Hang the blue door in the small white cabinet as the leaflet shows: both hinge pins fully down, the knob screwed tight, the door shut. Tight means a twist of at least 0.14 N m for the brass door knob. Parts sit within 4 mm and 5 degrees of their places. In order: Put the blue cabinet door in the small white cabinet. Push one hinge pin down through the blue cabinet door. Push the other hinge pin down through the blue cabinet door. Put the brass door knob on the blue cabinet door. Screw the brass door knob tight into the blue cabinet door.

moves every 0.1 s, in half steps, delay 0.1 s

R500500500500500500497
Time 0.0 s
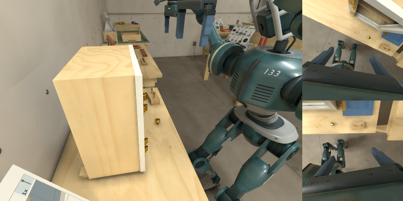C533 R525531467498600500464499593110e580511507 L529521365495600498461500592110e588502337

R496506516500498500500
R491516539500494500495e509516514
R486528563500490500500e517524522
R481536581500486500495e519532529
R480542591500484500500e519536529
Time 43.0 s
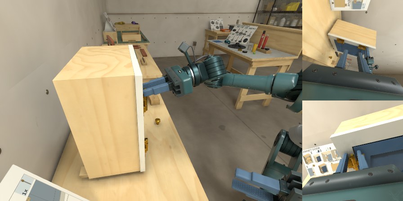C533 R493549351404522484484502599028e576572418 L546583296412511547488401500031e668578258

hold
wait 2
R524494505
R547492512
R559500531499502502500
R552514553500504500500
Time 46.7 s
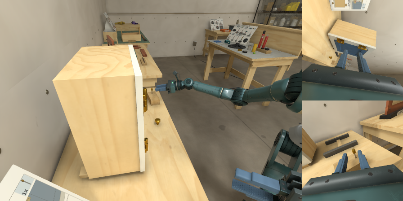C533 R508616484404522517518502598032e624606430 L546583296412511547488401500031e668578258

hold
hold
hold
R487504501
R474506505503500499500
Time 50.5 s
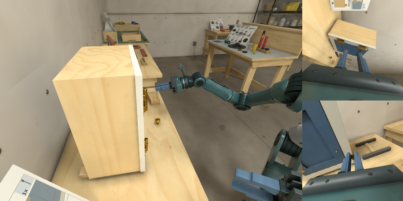C533 R506588427402522504504501600011e627612426 L546583296412511547488401500031e668578258

R494478384501490498500
R491476385500490500500
R491478387498492499500
R492480389498492499500
R494482388500490500500
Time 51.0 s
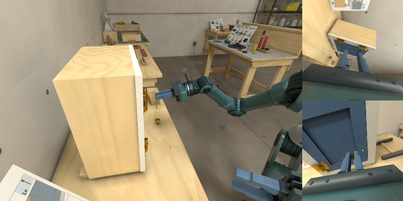C533 R504582397403522496496502600011e615616418 L546583296412511547488401500031e668578258

R498484385500490500500e444492478
R497482387500490500500
R494478390500490500500
R490482399500492500500
R486492411500494500500
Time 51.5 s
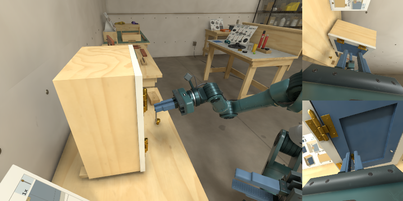C533 R502577367403522488488502599011e599614411 L546583296412511547488401500031e668578258

R477502437501494498500e455480483
R470508462
R471510480
R478508491
R484504496
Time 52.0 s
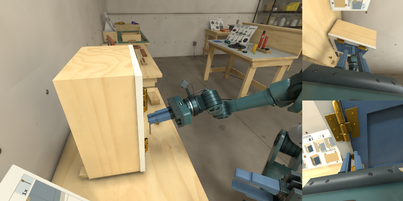C533 R496577352404523485484501599011e588610406 L546583296412511547488401500031e668578258

R488502497
hold
hold
hold
hold
hold
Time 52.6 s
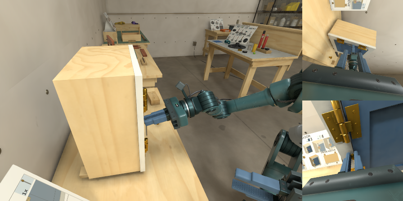C533 R493578351404523484484501599011e587609405 L546583296412511547488401500031e668578258

R498504499501500498500
R496508499
R496510499499498497500
R498508499
R500506500500500500500
hold
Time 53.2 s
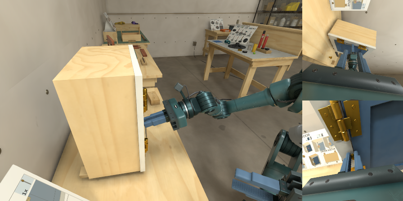C533 R493580351404524483483502599011e588609405 L546583296412511547488401500031e668578258

R501504498
R500506500
R500506500
R500506500
R502508501
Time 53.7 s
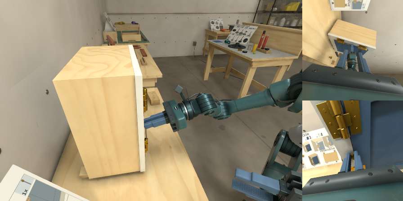C533 R493581351404524484484502599011e588610405 L546583296412511547488401500031e668578258

R502510501
R500510500
R500512500
R500512500
R500512500
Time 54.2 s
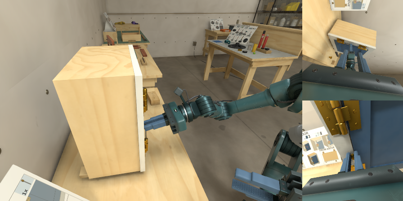C533 R493584351404524484484502599011e590611405 L546583296412511547488401500031e668578258

R500510500
R500512500
R500512500
R500512500
R500514500
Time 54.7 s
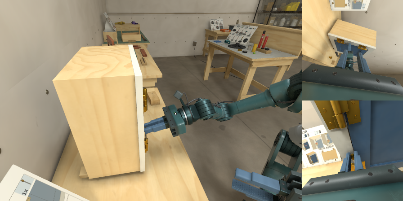C533 R493587351404524484484502599011e591613405 L546583296412511547488401500031e668578258

R500518500
R499518502
R499522502
R499516502
R500514500500500500500
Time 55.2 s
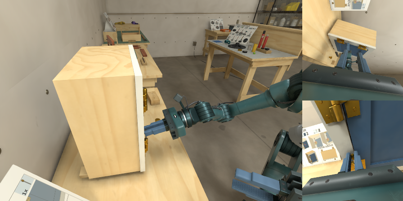C533 R493590351404524484484502599011e593614405 L546583296412511547488401500031e668578258

R498516499
R500514500
R499512502
R499516502
R499516502
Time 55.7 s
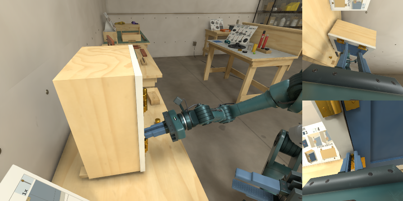C533 R493592351404523483483502599011e595616404 L546583296412511547488401500031e668578258

R500514500
R500514500
R497516501
R499508502500500500500
hold
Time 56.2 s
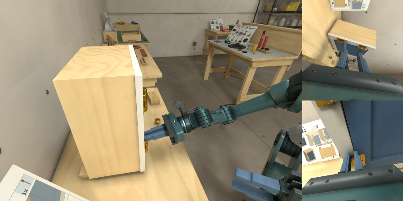C533 R493596351404523483483502599011e596617404 L546583296412511547488401500031e668578258

hold
R498502499500500500517
hold
hold
hold
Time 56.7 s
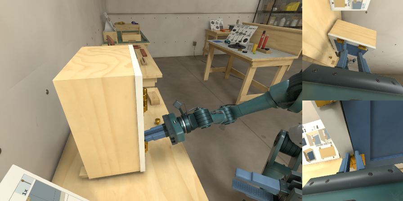C533 R493596351404523483483502599021e597617404 L546583296412511547488401500031e668578258

hold
hold
hold
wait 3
R499498502
hold
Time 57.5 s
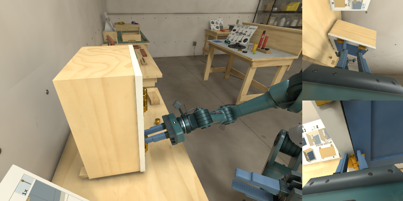C533 R493596351404523483483502599028e596617404 L546583296412511547488401500031e668578258

hold
hold
R525494503
R546488509501500498505
R557494524504498491500
R552506542508494480500
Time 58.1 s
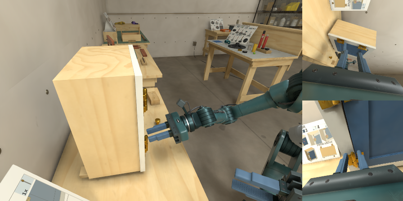C533 R498595352404523483483502599028e599618406 L546583296412511547488401500031e668578258

R534524563513492466500
R513534576517490457508
R504542583518488453500e495442556
R504540583518486453504
R503538585519486452500
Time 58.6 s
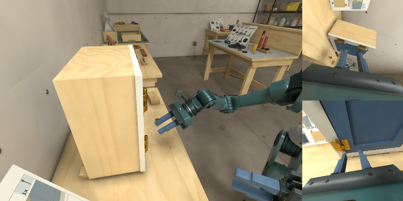C533 R504601368417553481475497597036e602608420 L546583296412511547488401500031e668578258

R503536585519488452503
R502534582518488453500
R503532581518488453504
R505532581521488452500
R507532582521488452500
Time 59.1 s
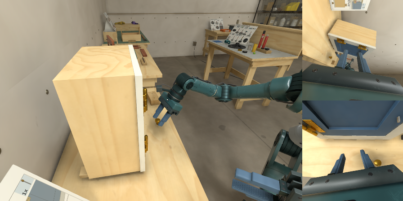C533 R504612389450585484461495592047e596596426 L546583296412511547488401500031e668578258

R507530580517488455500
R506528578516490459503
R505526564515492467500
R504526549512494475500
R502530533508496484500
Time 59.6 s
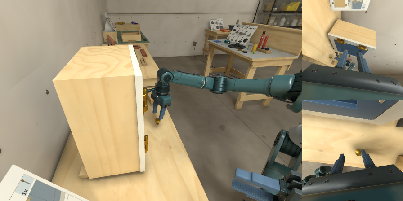C533 R506621409488599495450498587050e587584425 L546583296412511547488401500031e668578258

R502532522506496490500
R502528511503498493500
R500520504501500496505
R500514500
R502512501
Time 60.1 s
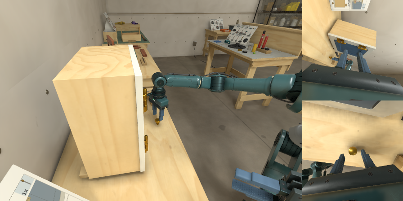C533 R506628414499600499448500585051e584581423 L546583296412511547488401500031e668578258

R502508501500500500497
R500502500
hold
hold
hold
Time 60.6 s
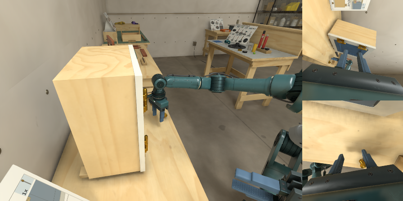C533 R507630414499600499448500585055e584582423 L546583296412511547488401500031e668578258

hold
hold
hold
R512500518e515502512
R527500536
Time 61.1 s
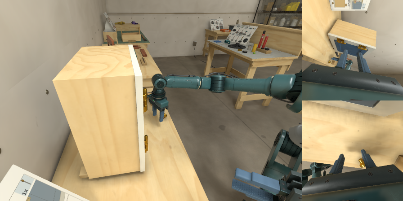C533 R507630415499600499448500585052e584582423 L546583296412511547488401500031e668578258

R533500543499500502500
R530500540
R523500535
R518500526
R512500520
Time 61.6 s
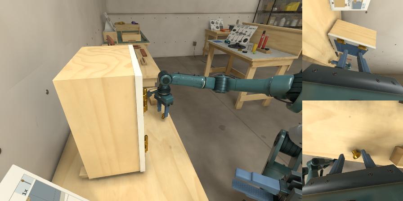C533 R514630425497600499448500585052e592585428 L546583296412511547488401500031e668578258

R509500514
R506500511
R504500506
hold
R502500501
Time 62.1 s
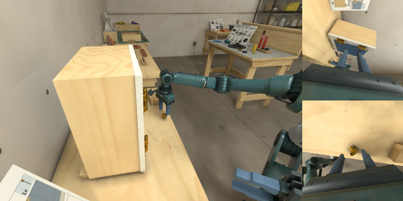C533 R516630428498600499448500585052e594586429 L546583296412511547488401500031e668578258

hold
hold
R505502498
R512502496500498500500
R515502495
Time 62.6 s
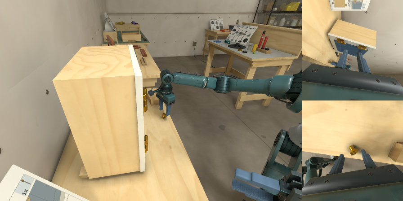C533 R517630428498600499447500585052e595586429 L546583296412511547488401500031e668578258

R510502495
R505500498
hold
hold
hold
R499502502496496505500
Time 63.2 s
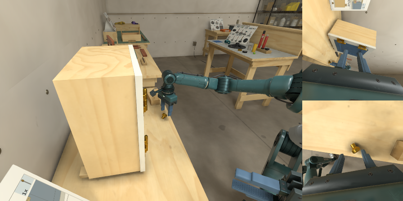C533 R519630427498600499447499585052e597588430 L546583296412511547488401500031e668578258

R500502506489490513500
R500504511479482522500
R499504513472476528500
R499504513469474531500
R499502513466472532500
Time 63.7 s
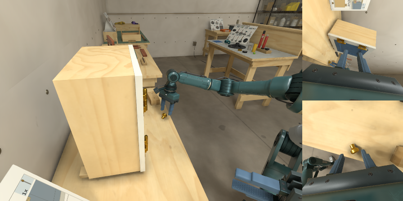C533 R519630428485598484437503577052e603593431 L546583296412511547488401500031e668578258

R500504511465474534500
R502504511463478535500
R503506510461482534500
R501506509461486534500
R502508507459490533500
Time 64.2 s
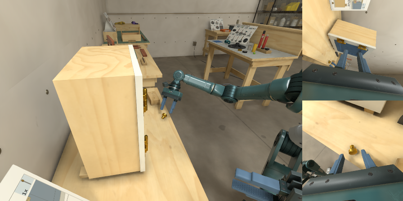C533 R519630431464578449420503561052e610601429 L546583296412511547488401500031e668578258

R502506507460494532500
R501506503466496526500
R500504500473498520500
R502504501480500514500
R502502501484500509500
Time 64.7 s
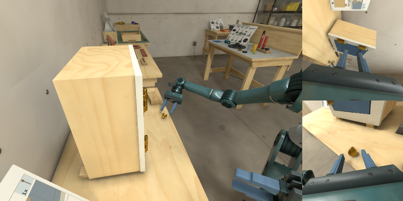C533 R520630432451546426417501555052e607606425 L546583296412511547488401500031e668578258

R502500501489500506500
R500500500492500503500
R502500501495500502500
R500500500497500503500
hold
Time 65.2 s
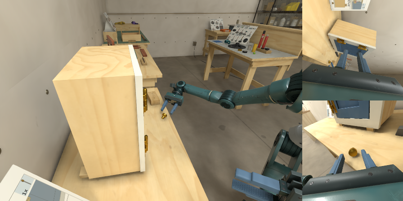C533 R520631433449535421417502555052e606606424 L546583296412511547488401500031e668578258

hold
hold
R500502500
R499504497500502500500
R496506494
R496506494500502500500
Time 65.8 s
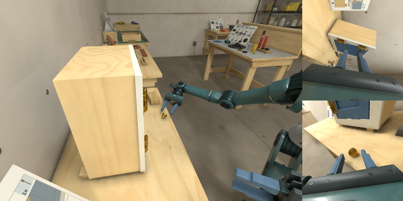C533 R520631432448534422417501556052e606606424 L546583296412511547488401500031e668578258

R494506493
R495506491500502500500
R495506491
R495504491
R495504491
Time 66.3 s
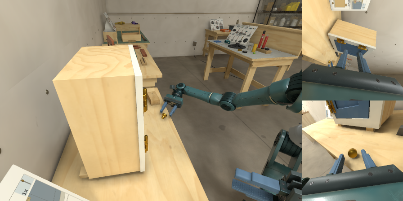C533 R519633430447534422418501557052e606608422 L546583296412511547488401500031e668578258

R495504491
R497504492
R495502491
R495502491
R495502491
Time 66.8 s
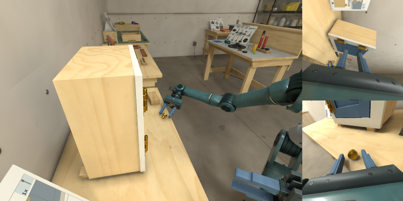C533 R518634428447534422418501557052e606609421 L546583296412511547488401500031e668578258

R496504494
hold
hold
hold
R500500500499500502460
R500500500499500502460
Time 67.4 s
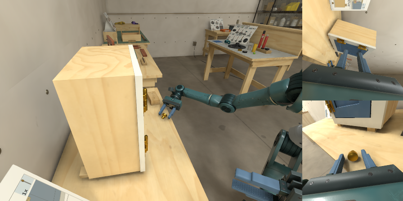C533 R517634427447534422418501557052e605610421 L546583296412511547488401500031e668578258

R500500500498500499460
R500500500498500499462
R500498500500500500500
hold
R500500500
